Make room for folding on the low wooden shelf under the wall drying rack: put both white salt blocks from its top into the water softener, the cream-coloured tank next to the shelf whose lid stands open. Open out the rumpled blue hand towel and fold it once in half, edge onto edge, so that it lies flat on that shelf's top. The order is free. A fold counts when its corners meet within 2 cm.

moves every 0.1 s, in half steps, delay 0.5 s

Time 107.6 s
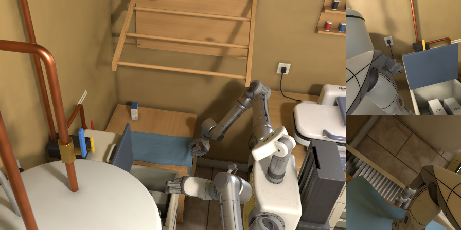C539 R549896660427567512566574489024t512511634i525550634m507553636r489553632e626778650 L521759469474585545595532496104t509510633i525388635m506387635r489387631e557747361

Rt504536487i495484492m499491495
Rt504537485i494482491m499489495
Rt504537484
Rt505538484
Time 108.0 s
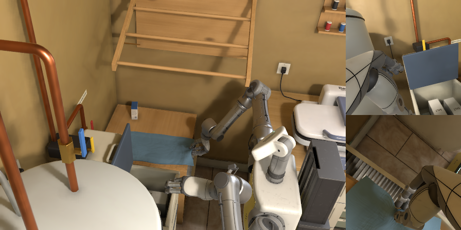C539 R549896660427567512566574489008t515526634i525550634m507551635r489551631e626778650 L521759469474585545595532496104t509510633i525388635m506387635r489387631e557747361

Rt505539483
Rt505539483
Rt505539483
Rt503530489i497493496m498497496r500507501
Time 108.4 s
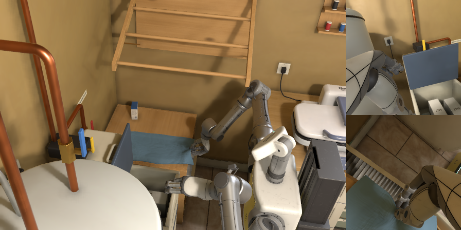C539 R549896660427567512566574489001t515532634i524548634m507550635r489551631e626777650 L521759469474585545595532496104t509510633i525388635m506387635r489387631e557747361

Rt500508497i501515503m499514500r500515501
Rt498490500i502530502m499527500r500525500
Rt497484501i501529501r500526500
Rt497481502i500522499m499516500r500516499
Rt499492500i499508499m499508500
Rt500499500
